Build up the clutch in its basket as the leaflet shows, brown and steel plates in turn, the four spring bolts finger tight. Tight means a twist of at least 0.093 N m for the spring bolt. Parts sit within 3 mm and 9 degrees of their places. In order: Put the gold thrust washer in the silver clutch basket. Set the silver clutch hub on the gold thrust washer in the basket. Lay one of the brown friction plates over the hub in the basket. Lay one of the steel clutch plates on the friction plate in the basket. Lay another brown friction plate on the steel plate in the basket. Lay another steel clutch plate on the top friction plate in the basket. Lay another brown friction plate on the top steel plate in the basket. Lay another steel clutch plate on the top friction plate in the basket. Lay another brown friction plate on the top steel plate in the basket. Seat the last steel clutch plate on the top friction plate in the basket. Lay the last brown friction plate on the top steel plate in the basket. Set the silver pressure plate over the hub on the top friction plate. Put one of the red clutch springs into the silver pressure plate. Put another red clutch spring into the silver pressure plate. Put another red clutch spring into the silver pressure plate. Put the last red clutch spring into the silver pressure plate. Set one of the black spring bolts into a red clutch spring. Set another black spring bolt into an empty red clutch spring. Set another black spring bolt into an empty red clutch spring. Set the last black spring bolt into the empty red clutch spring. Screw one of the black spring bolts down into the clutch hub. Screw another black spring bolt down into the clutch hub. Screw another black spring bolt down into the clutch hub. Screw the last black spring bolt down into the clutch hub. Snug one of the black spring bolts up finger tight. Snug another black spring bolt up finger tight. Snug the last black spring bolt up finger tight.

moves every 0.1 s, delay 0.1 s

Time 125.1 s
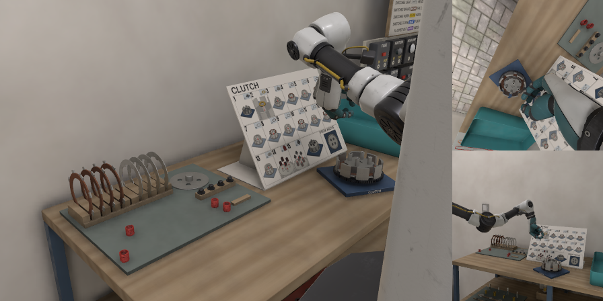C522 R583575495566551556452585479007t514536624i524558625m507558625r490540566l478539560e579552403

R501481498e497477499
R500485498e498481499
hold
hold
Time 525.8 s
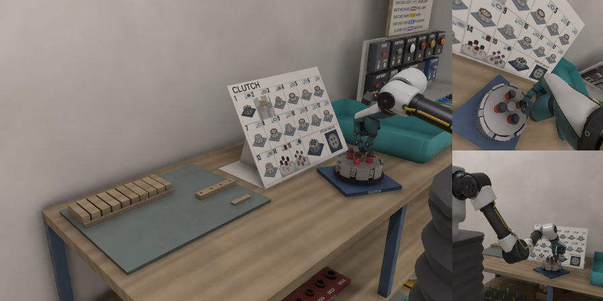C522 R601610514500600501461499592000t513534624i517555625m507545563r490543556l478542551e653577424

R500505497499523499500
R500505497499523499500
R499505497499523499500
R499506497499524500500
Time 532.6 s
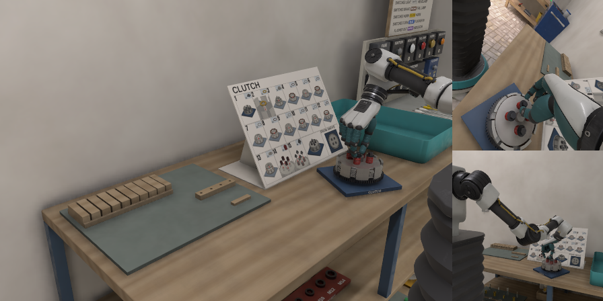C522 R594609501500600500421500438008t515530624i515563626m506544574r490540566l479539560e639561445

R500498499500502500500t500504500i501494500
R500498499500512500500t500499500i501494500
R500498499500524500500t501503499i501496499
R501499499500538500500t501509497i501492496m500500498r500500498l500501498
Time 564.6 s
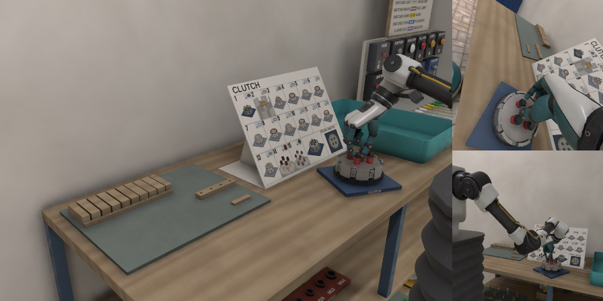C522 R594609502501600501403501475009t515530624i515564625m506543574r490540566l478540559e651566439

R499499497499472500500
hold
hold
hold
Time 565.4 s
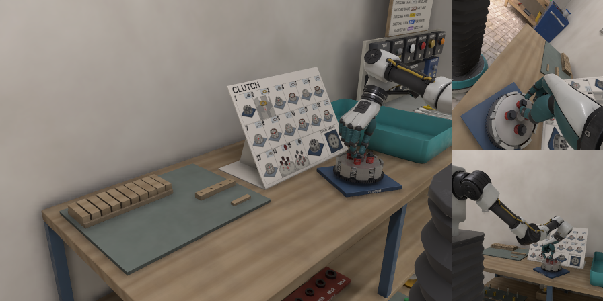C522 R594609501500600500421500438009t515530624i515564625m507544574r490540566l478540559e638561445

R501498498500508500500
Rt500504500i501495500
R501498498500505500500t500504500i501495500
R500498499500512500500t500504500i501495500
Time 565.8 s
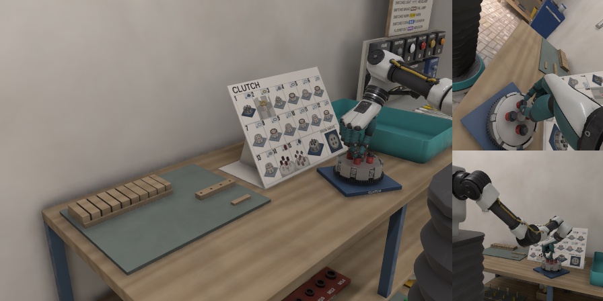C522 R594609501500600500417500444004t515533624i516560625m507544574r490540566l478540559e641562444

R500499499500524500500t500501500i500498500
R501499499500538500500t501505498i501495498m500500499
R501499499500548500500t501511496i501490496m500500497r500500497l501500498
R501498499500553500500t502514495i502486494
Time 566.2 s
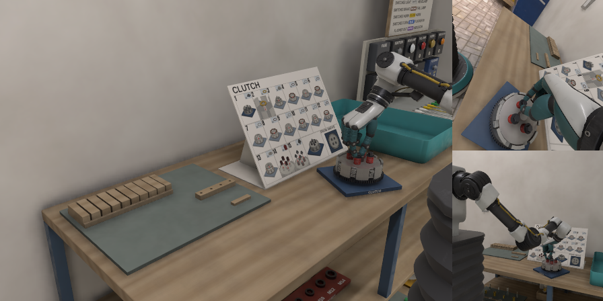C522 R594609502501600500404500472002t515534624i516558626m507544574r490540566l478540559e650566440

R500498499501554501500m500500497r500500497l501501497
R500498499501554501500m500500497r500500497
R500498499501554500500m500500497l501500498
R500498499501554500500m500500497r500500497l500500498
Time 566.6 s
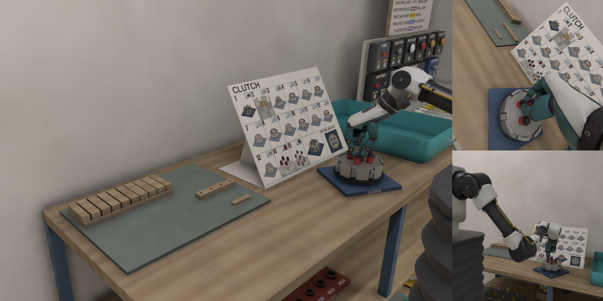C522 R594609502500600499411500545000t514536624i516557625m507544570r490541562l479540556e661573428

R500498499501556499500
R500498499500557499500m500500497r500501497l500500498
R500498499500557499500
R500498499500557499500m500500497r500501497l500501498
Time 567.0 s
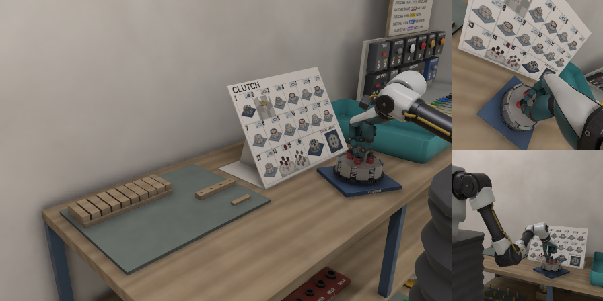C522 R594609502499600499467500594000t514535624i516557625m507544567r490541559l478540554e647582415

R500498499500557499500
R500498498500557498500m500501498r500501498l500501498
R500498498500557498500
R500498498500558499500
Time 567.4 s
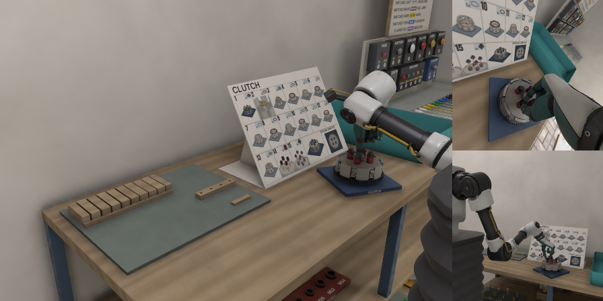C522 R594609502498600500543501590001t514535624i516557625m507544564r490542556l478541552e626582413

R500497498500557499500
R500497498500541499500t504514496i502488496m500500499r499501500
R500497498500520499500
hold
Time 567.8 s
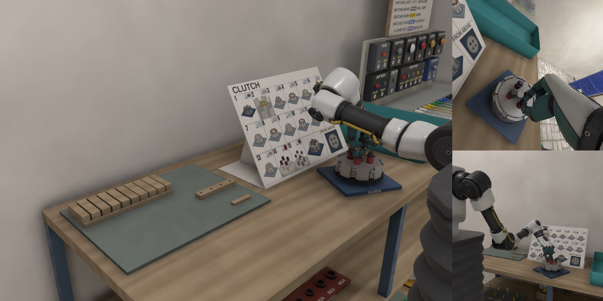C522 R594609502500600501592500539001t513535624i516557625m507545563r490542556l478542551e612572423

hold
hold
R500496498500494500500t503509497i501492497
R500495499500486500500t500502499i500498499
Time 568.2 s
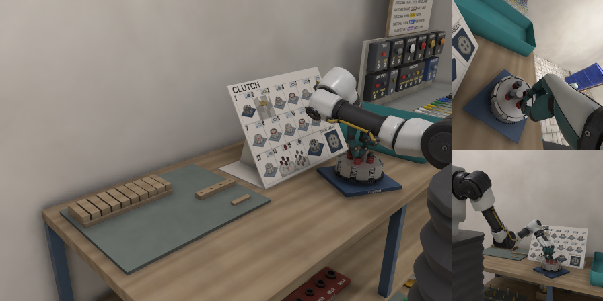C522 R594609502500600501594500535001t514535624i516557625m507545563r489543556l478542551e611572423

R500496499500470500500t500498500i500501500
R500497499500455500500t500496500i500503500
R501498498500446500500t500495500i500505500
R500498499500444500500t500497500
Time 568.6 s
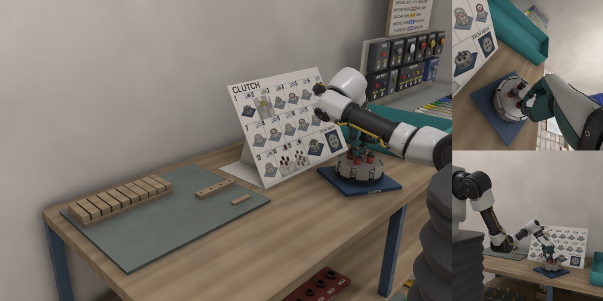C522 R594609502500600500574500567004t514533624i516559625m507545563r489543556l478542551e617577417

R499499500501444500500i499503500m500500502r500499502l500499501
R499499500501444500500i499502500m500499507r500498506l501498505
R499499499500445501500t501499500m500499505r500499504l501499504
R499498499500445501500m499499507r500499503l501499503
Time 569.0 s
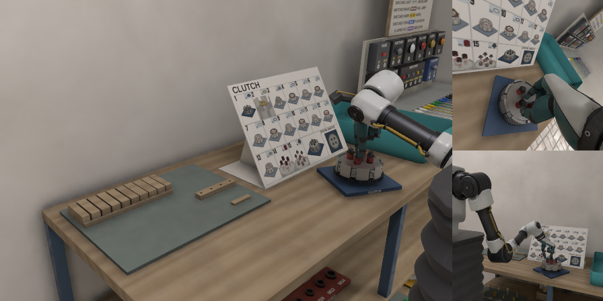C522 R594609502500600500505500600009t514530624i515563625m507545565r490541558l478540553e635583412

R498499499500444501500m499500505r501498503l500500502
R499499499500443501500m500500505r501498504
R499499499499445501500l500500502
R499498500499446500500m500500502r500500502
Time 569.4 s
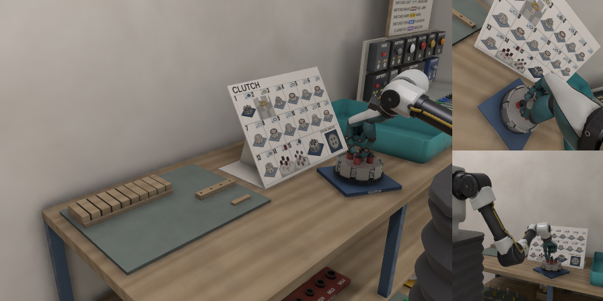C522 R594609502501600500434500575010t515529624i515564625m506544572r490539563l478540556e655579420

R498498500499447501500l500500502
R499498499499447501500r500501501
R499498499499446501500
R499498499499446500500l501499501
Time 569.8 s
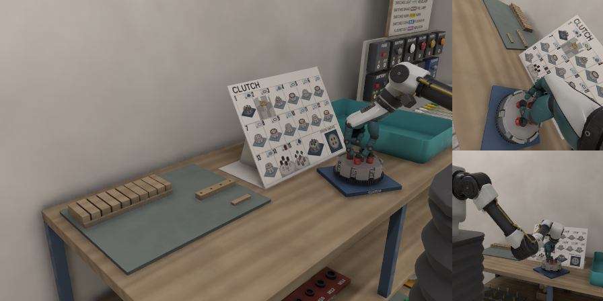C522 R594609502501600501400501510010t515529624i515564625m506543574r490539565l478540558e658570434

R498499498499449500500
R499500498499455500500
R500499497499471500500
R500497497499487500500
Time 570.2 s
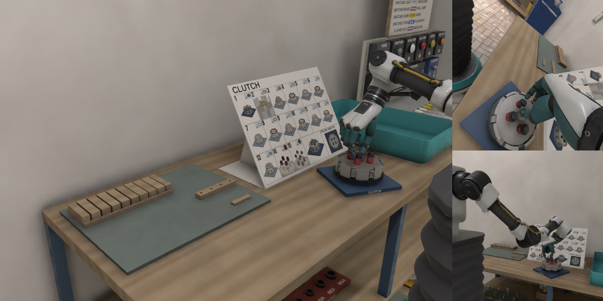C522 R594610502500600501418500443010t515529624i515564625m506543574r491540566l479539559e640562444

hold
hold
hold
hold
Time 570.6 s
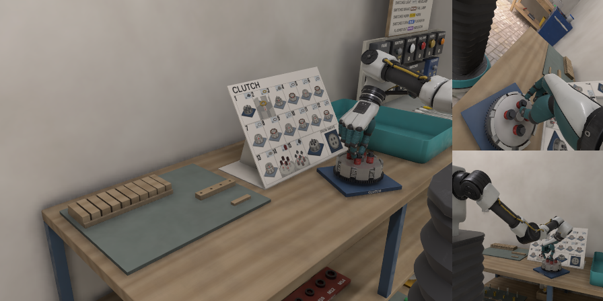C522 R594610501500600500425500434010t515529624i515564625m506543574r491540566l479539559e636560446

R500499499500498500500t500502500i500498500
R501499499500496500500t500504500i500496500
hold
Rt500503500i500496500
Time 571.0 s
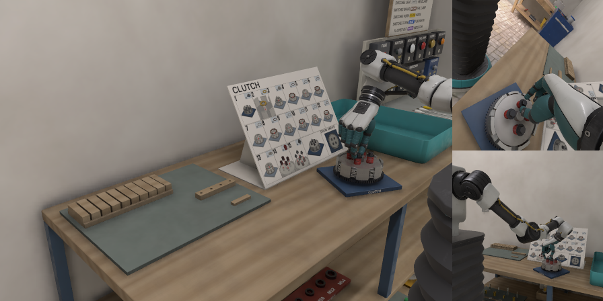C522 R594610501500600500426500433008t515530624i515563625m506543574r491540566l479539559e635559446

Rt500503500i500496500
Rt500503500i500501500
Rt500504500i500501500
Rt501507498i502492497m500500499
Rt502514495i503483494m500500497r499500497l500500498
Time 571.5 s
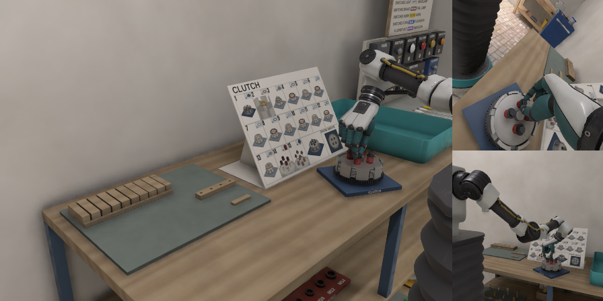C522 R594610502500600500427500431003t515534624i516561625m506544574r491540566l479539559e635559447

R500500498t503521492i504477491l501500497
R501501498t502520492m500500497r500500497
R501503498t502521492i504480492m500500497r500500497l501501497
R501505499m500500497
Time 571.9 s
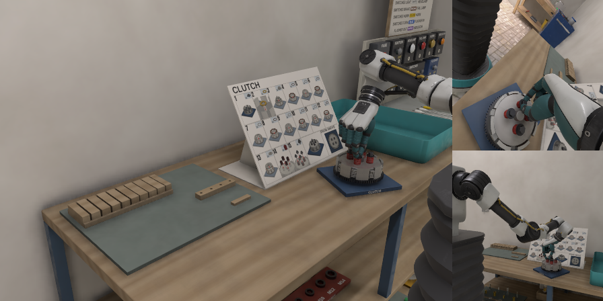C522 R594610501500600500427500431000t515535624i516557625m506544571r490540563l479539557e635559447

Rm500500497r500500497l500500498
R501505499t502520492m500500497r500500497l500500498
hold
Rm500500497r500501498l500501498
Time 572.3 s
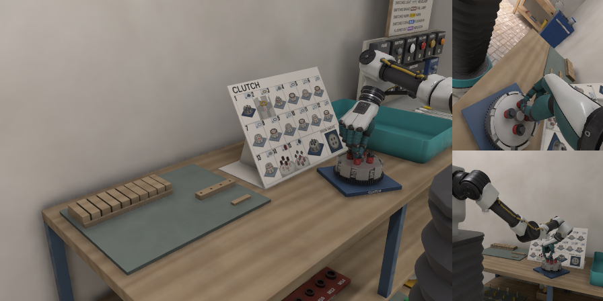C522 R594610501499600500427499431000t515536624i516557625m506544568r490540559l479539554e634558447

hold
R501505499500501499500m500500497r500501499
R501505499500509499500
R502505499501517499500m500501498r499501499l500501499
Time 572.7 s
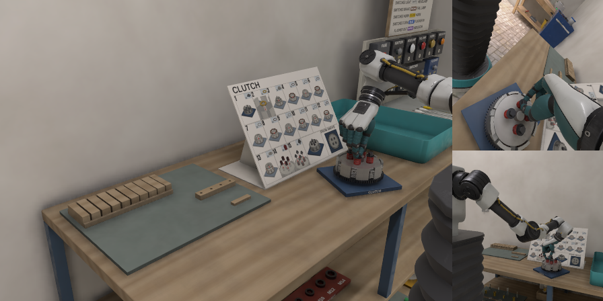C522 R594610501499600500427499432000t515536624i516557625m507544564r490541558l479540552e634559447

R502505499501522499500
R502505499500523500500
R502505500500523500500t504520492r500502499l500501499
R502505500500523499500
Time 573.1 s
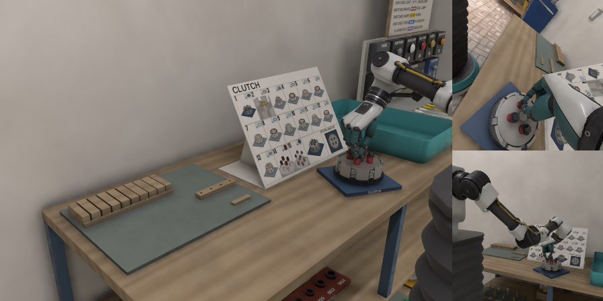C522 R594610501499600500410499456000t512536624i517556625m507545563r490541557l478541551e643563443

R501505500500523499500t506520492
R501505500500523499500
R502505500500523500500
R502505500500522499500
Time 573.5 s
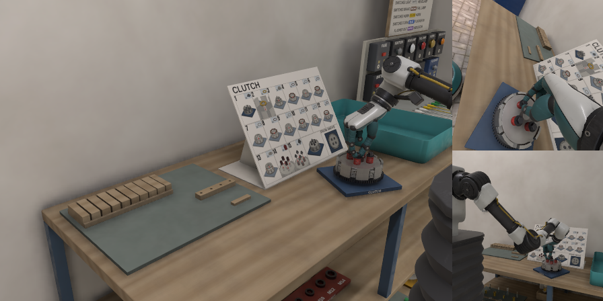C522 R594610501499600500401499486000t512535624i517556625m507545563r490543556l478542551e652567438

R502505500500515499500t508521492i503482492
hold
hold
hold
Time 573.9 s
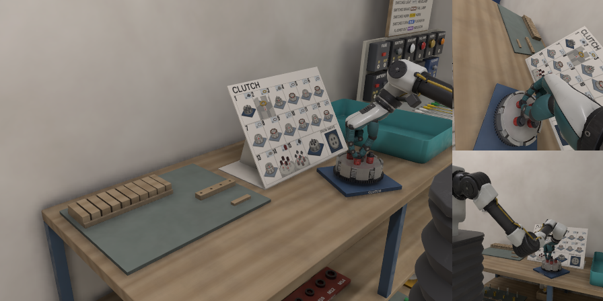C522 R594610502499600500400499503000t514536624i520556625m507545563r490543556l478542551e657569435

hold
R502505498500509499500
R502505498500518499500
R503505498500522499500t507520492i499481492
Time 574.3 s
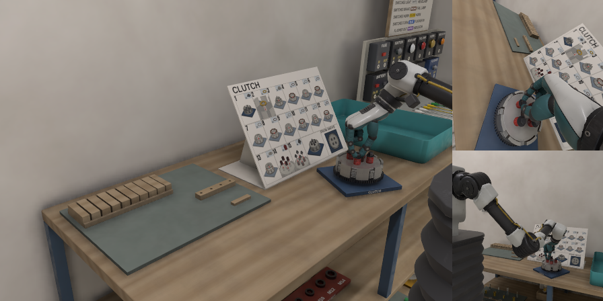C522 R594610502499600500401499510000t514536624i521555625m507545563r490543556l478542551e658569434

R502505498500522499500t509521491
R502505499499523499500
R502506499499523499500
R502505499500523499500t510520492i499481491
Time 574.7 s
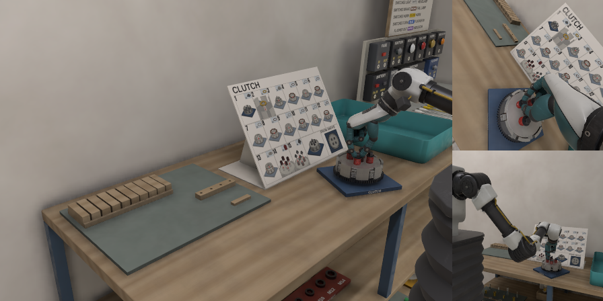C522 R594610502498600500408499540000t513536623i520556625m507545563r490543556l478542551e661572429

R502505499500523498500
R502505498499523498500t510521491i498480490
R501505497499521499500t510521491i495480489
R501505497500514499500
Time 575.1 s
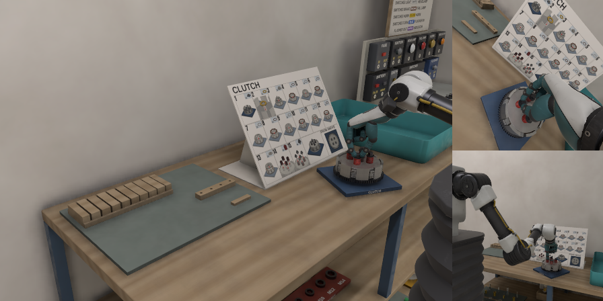C522 R594610502499600500423499563000t514536623i524554625m507545563r490543556l478542551e659576424

Rt511521492i500482492
Ri502483493
R502505499499501499500i502484494
hold
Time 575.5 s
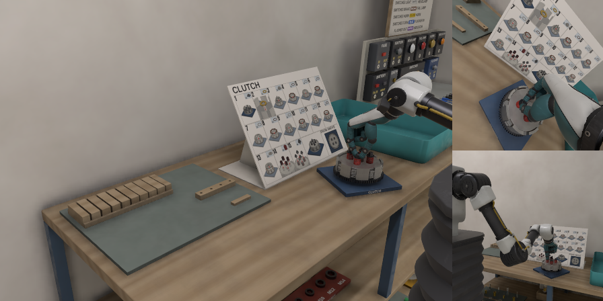C522 R594610502499600501431498572001t518535624i517556624m507545563r490543556l478542551e657578421

hold
hold
R500505498499509499500t505521491i503483493
R501505498499518499500
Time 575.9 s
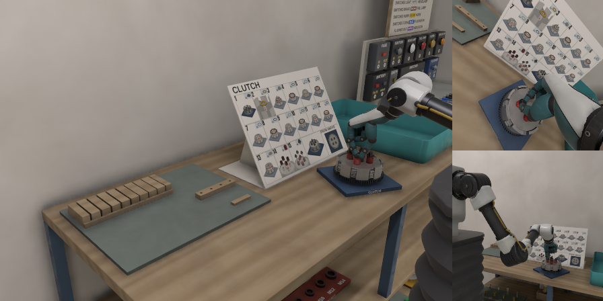C522 R594610502499600501432498573000t520535624i516556625m507545562r490543556l478542551e657578421

R501505498499523499500
R501505498499523499500t504521492
R500505498499523499500
R501505498499523499500
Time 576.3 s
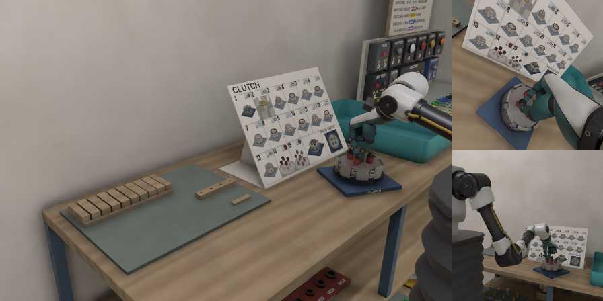C522 R595610502499600501456499590000t519535624i516556625m507545562r490543556l478542551e651581417

R501505498499523499500
R501505498499523499500t504522491
R500505498499523499500t503521492
R500505498499522499500
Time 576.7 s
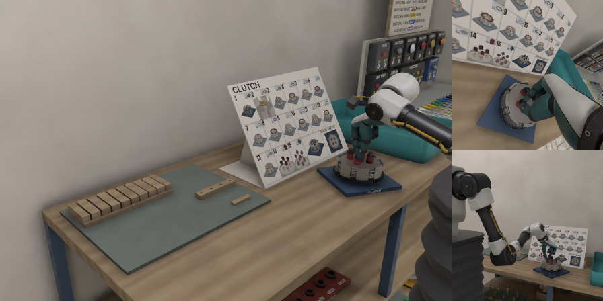C522 R595610502499600501486499599000t518535624i516556625m507545562r490543556l478542551e643583413

R501505498499515499500
hold
hold
hold
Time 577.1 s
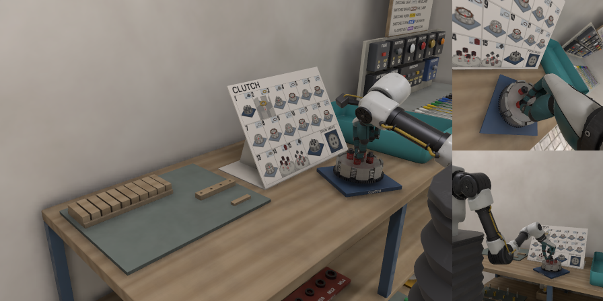C522 R594610502499600501503499600001t516535624i516556625m507545562r490543556l478542551e637584412

R501505498499509499500
R501505498499518499500
R501505498499523499500
R501505498499523499500
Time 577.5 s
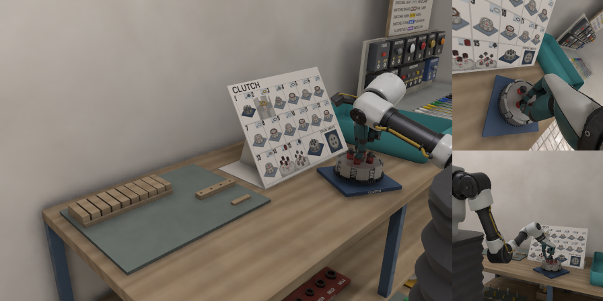C522 R595610502499600501517499598001t516535624i516556624m507545562r490543556l478542551e634583412

R501505498499523499500
R501505498499523500500
R501505498499523500500
R501505498499523499500
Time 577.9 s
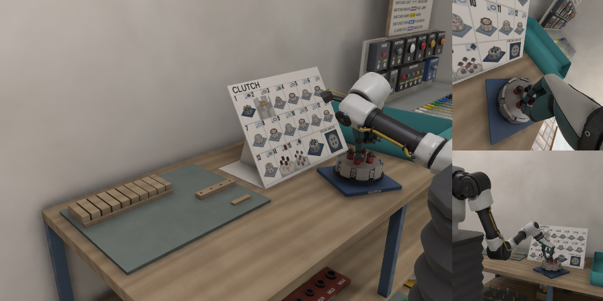C522 R595610502499600501547499588001t514535624i516555624m507545562r490543556l478542551e626582413

R501505498499523499500
R501505498499522499500
R501505497499515499500t509522491
hold
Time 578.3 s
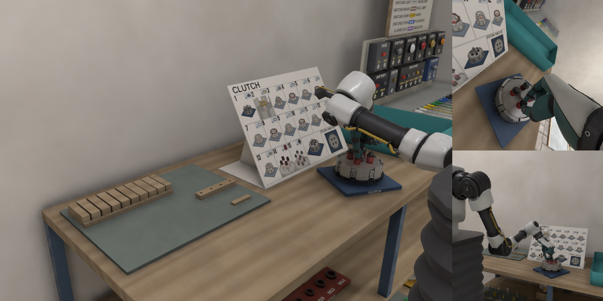C522 R595610502499600501570499571001t513534624i516555624m507545562r490543556l478542551e619579416

hold
hold
R501501498499493500500
R501498498499486500500t511523492i503485494
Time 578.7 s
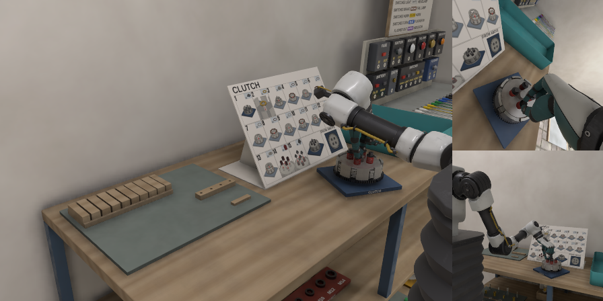C522 R595610502500600501572499569001t513534624i516555624m507545562r490543556l478542551e618578417

R501498498499488500500
R501498498500495500500
Rt507522491i502483493
hold
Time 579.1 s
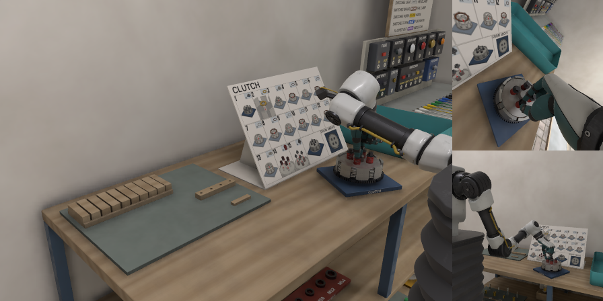C522 R595610502499600500562500578001t517535624i518556625m507545562r490543556l478542551e621580415

Rt507522491i501482492
Rt503511496i499489496
Rt499500500i499500500
Rt500498500i500502500
Rt500496500i500504500
Rt501496500i500505500
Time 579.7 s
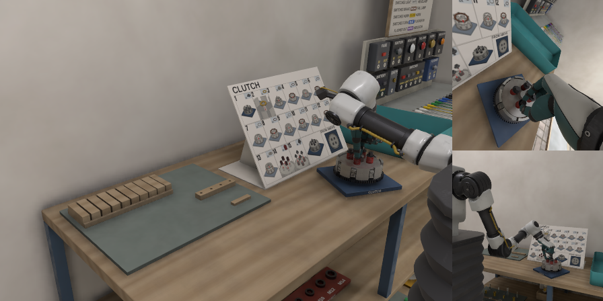C522 R595610502500600500562500578003t516533624i519557625m507545562r490543556l478542551e621580415

hold
Rt500499500i499503500m500499504r500499502l500499501
Rt499500500i498502500m500499506r500499504l501498505
Ri497502500m500500506r500499504l500498504
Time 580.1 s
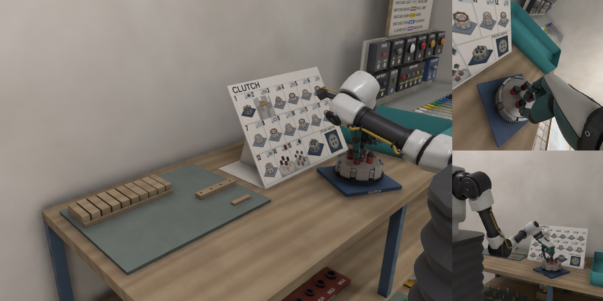C522 R595610502500600500563500578009t517529624i519562625m507545563r490543556l478542551e621580415

Rt499500500m500500506r500498506l501498506
Rm500499505
Ri499500500r500499505l501500504
Rm500500502r500500502l500500502
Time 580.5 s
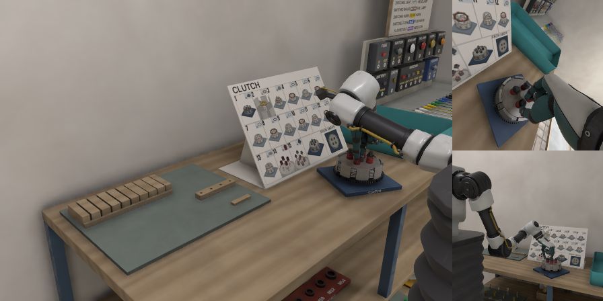C522 R595610502500600500563500578010t516529624i516564625m507544572r490540563l479539557e621580415

R500497499m500500502r500500502
R500490499500498500500
R499483499500494500500
R499485501500481500500
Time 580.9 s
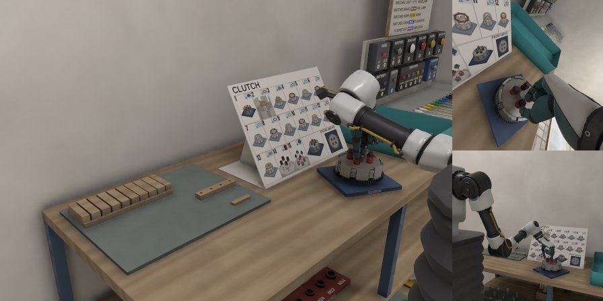C522 R595609502500600500562500579009t515529624i515564625m507543574r490540566l478539559e621580415

R498493504500466500500
R498498506500454499500
R497498507500450500500
R497498507500447500500
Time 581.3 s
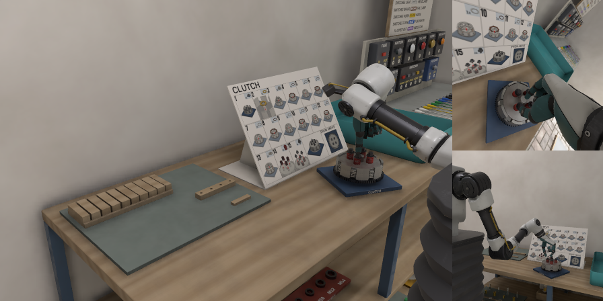C522 R594605503500600500525500597009t515529624i515564625m507543574r490540566l478539559e629582415

R497498507500447501500
R496498506500446501500
R496498506500446501500
R496498507500447501500
